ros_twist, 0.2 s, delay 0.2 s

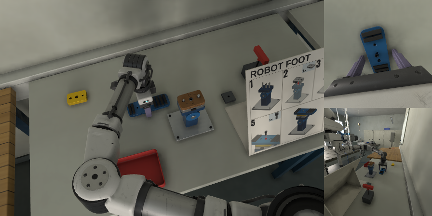R 782 -6 15, 0 0 -100, 95 -31 0, 78. Base. Camera 330 163 785, 45 -23 -86, -57 -82 -8

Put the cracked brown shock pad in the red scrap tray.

twist: {linear: {x: -0.032, y: -0.011, z: 0.167}, angular: {x: 0.00, y: 0.00, z: 0.00}}
gripper: {position: 0.072}
cmd_vel: {linear: {x: 0.000, y: 0.000}, angular: {z: 0.00}}
